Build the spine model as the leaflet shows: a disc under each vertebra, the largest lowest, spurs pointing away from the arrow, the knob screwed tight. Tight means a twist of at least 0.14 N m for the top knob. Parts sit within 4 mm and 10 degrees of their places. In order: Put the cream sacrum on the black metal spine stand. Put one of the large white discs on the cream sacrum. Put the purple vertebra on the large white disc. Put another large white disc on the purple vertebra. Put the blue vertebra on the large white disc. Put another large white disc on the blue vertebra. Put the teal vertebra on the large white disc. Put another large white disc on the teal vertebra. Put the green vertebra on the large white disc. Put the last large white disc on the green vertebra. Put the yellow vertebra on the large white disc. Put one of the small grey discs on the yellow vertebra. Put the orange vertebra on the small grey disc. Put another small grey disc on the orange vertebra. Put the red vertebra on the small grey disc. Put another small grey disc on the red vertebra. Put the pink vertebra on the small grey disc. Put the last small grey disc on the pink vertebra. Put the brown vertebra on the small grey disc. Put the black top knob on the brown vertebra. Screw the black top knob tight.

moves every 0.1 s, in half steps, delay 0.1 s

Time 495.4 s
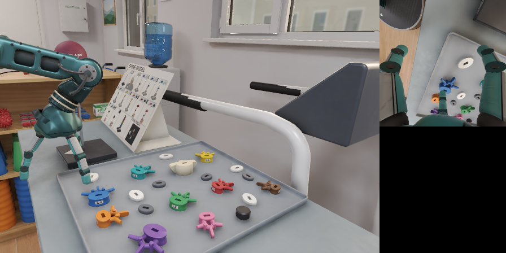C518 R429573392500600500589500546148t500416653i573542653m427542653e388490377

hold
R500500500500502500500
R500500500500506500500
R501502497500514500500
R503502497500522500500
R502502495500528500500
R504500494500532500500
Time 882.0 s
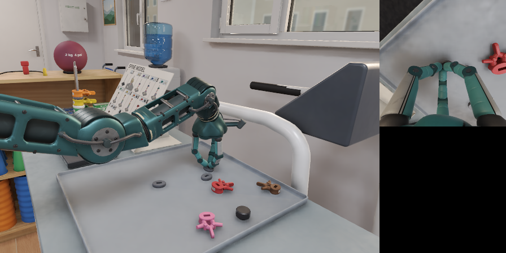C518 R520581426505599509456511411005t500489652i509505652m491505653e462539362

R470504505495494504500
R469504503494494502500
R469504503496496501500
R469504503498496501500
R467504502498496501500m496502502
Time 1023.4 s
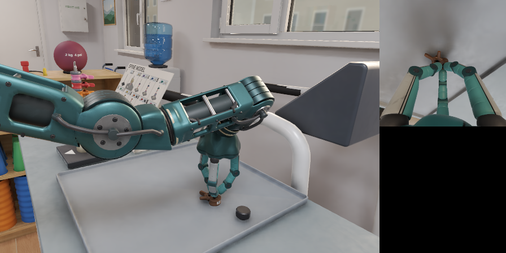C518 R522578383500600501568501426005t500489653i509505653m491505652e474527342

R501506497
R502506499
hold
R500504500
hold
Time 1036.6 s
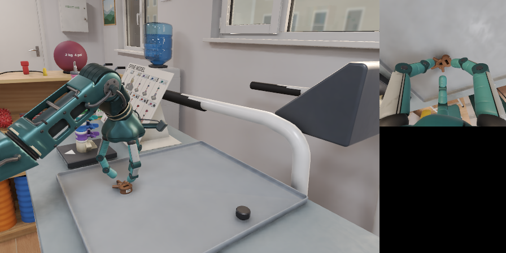C518 R466575394500600499465499406040t500472652i525514652m476514652e420544332

Re491462488
Re491460488
Re492460490
Re493460492
Re493460492
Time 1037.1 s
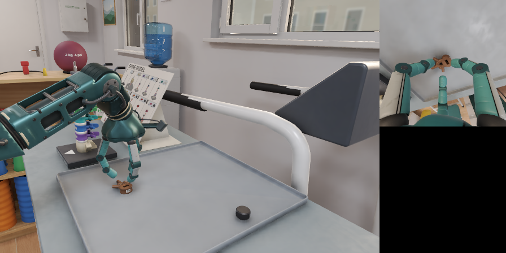C518 R466575394500600499465499406040t500472652i525514652m476514652e418534329

Re495460493
Re496460495
R500498500e496462495
Re497470497
Re499476498
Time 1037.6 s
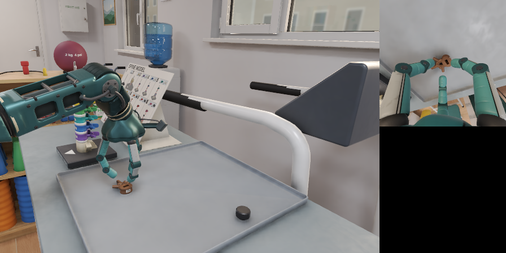C518 R466575394500600499465499406040t500472652i525514652m476514652e417523328

Re499480498
R500498500e499482498
Re499486498
hold
hold
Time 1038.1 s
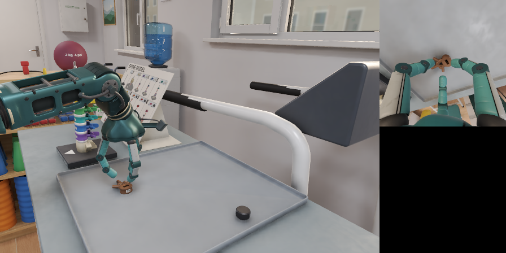C518 R466575394500600499465500406040t500472652i525514652m476514652e417518328

Re500494500
hold
hold
hold
hold
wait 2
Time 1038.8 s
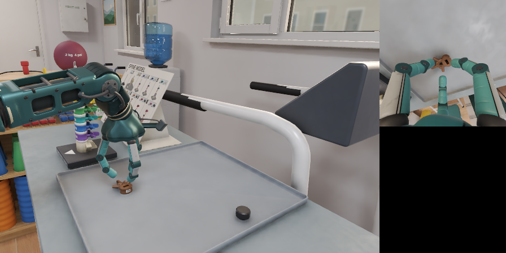C518 R466575394500600499465500406040t500472652i525514652m476514652e417517327

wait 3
R500500500500492500500
R500500500500484500500
R501502497500474500500
R503504497500466500500
R503504497501462502500
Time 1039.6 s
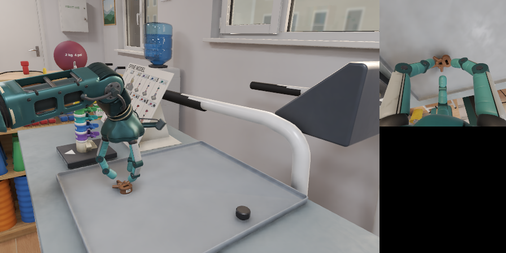C518 R466575393501600499479500402040t500472652i525514652m476514652e417517328

R501504497501462502500
R501504497500462500500
R502504499500460500500
R501504497500460500500
R503504497500462500500
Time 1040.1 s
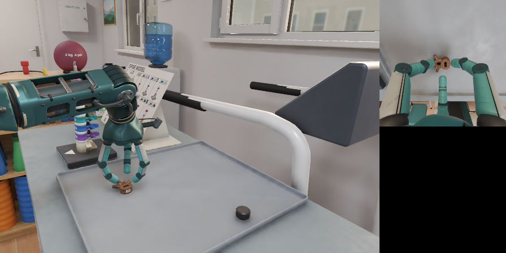C518 R467576393501600500514500401040t500472652i525514652m476514652e421516329

R501502497500462500500
R501502497501462502500
R501502497501462502500
R502502499500462500500
R501504497498460501500
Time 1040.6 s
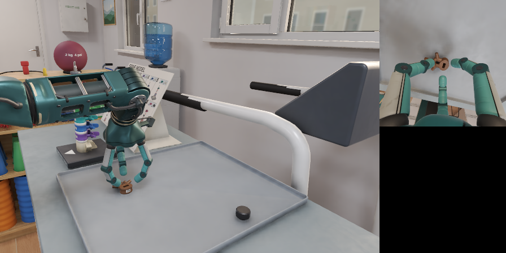C518 R467577392500600501548500412040t500472652i525514652m476514652e426514332

R501502497498460501500
R501502497500462500500
R502500499500462500500
R502500499501462502500
R502500499500462500500
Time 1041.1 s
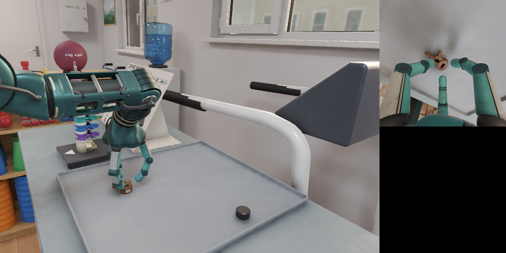C518 R467578392500600500576500435040t500472652i525514652m476514652e431511336

R501502497498462501500
R501502497498460501500
R502500499500460500500
R499500498500462500500
R499500498500462500500
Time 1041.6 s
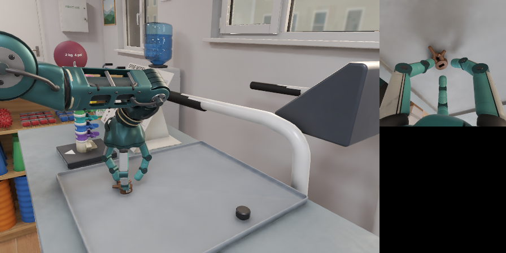C518 R468578391500600500594500466040t500472652i525514652m476514652e436506341

R501500497498462501500
R502500499498460501500
R502502499500460500500
R500502500500462500500
R500500500500464500500
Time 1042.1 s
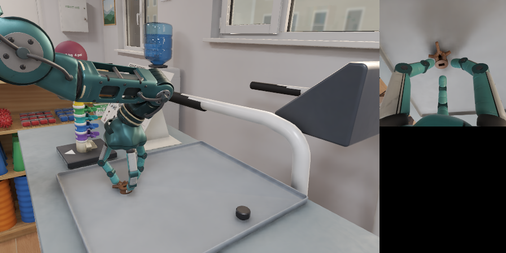C518 R468579391500600500600500501040t500472652i525514652m476514652e440502347

R499498498500470500500
R499498498500480500500
R500500500498490501500
hold
hold
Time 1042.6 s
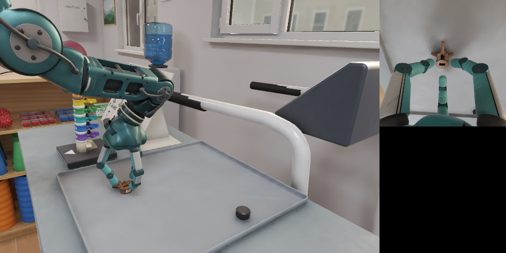C518 R468578391499600500598501521040t500472652i525514652m476514652e441499350

hold
hold
R499500498
R501504497502502499500
R501508497
R499510498500502500500
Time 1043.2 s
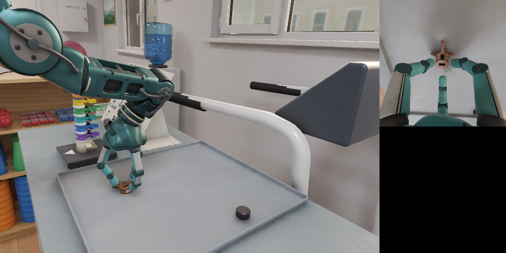C518 R468579391500600501598500520040t500472652i525514652m476514652e442499350

R499510498499502498500
R500510500499502498500
R500512500
R500512500
R500512500
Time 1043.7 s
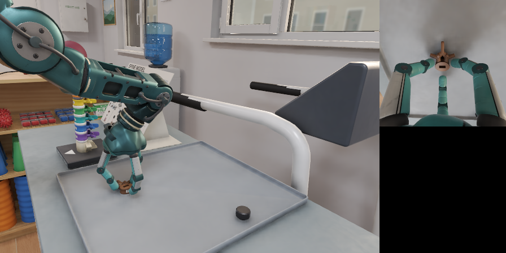C518 R468582390500600500598500518040t500472652i525514652m476514652e442498351

R500508500
R500506500
R500504500
hold
hold
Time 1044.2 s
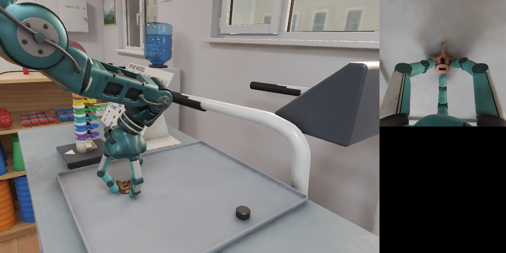C518 R468584390500600500598500518040t500472652i524514652m476514652e443497352

Rt500503500i498499500m502499500
Rt500504500i496498500m504498500
Rt500505500
Rt500504500i496498500m504498500
Rt500504500i496498500m504498500
Rt500505500i496498500
Rt500499500i501500500m504498500
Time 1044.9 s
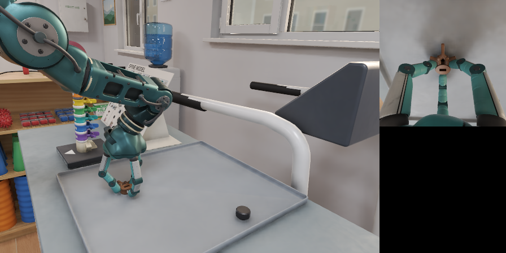C518 R468584390500600500598500518030t500477652i520512652m480511652e443497352

Rt500499500m504498500
hold
Rm504498500
Rm504498500
Rt500503499i496498499m503498499
Rt500504499i495497498
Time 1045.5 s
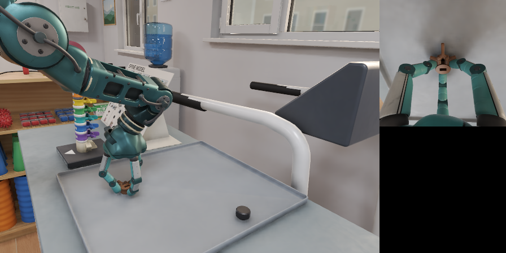C518 R468584390500600500598500518027t500477653i521512652m485508653e443497352

hold
Rm503498498
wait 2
R501492504500504500500
R501482508500508500500
R502476516501514502500
R499472526501524502500
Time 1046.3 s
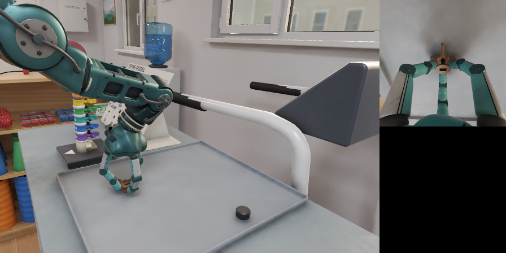C518 R468582391500600500599500516025t500478652i520512652m485508652e443498351

R499468537500532500500
R495466543500536500500
R492460546500538500500
R488454547500540500500
R482448549500540500500
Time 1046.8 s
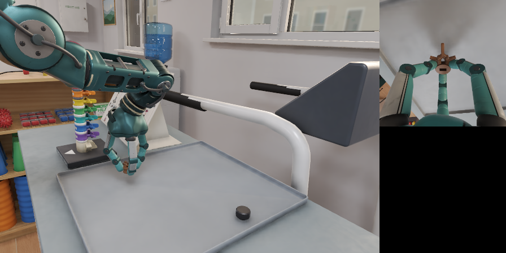C518 R467573401500600500599500487025t500478652i520512652m485508652e441498352

R477444552502538499500i496497499
R474438555502538499500i496497499
R473432557501538502500i496497499
R474428555501538502500i496497499
R475424552500538500500
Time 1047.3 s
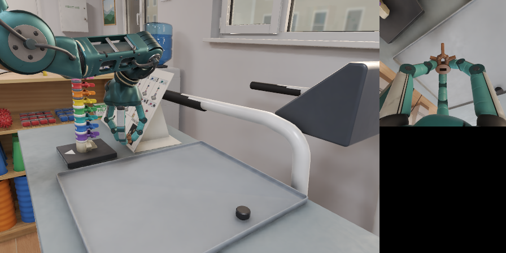C518 R461558415500600500589500454025t500478652i520512652m485508652e436499355

R477420545500538500500i496497498
R478416538500538500500
R477414530500536500500
R476412528500534500500
R476412528500534500500
